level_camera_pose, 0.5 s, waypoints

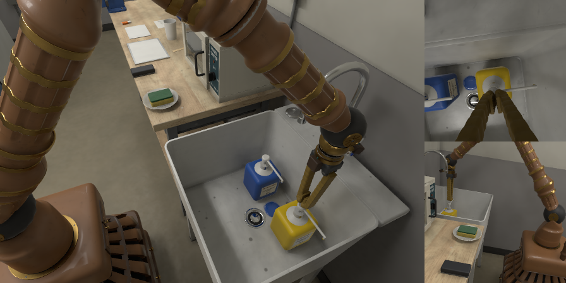R 292 711 416, 0 100 0, 39 0 -92, 0. Camera 1531, -1 72 69, 100 1 0
R573678354500600500539500408000

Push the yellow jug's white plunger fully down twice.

R573684355500600500539500408000
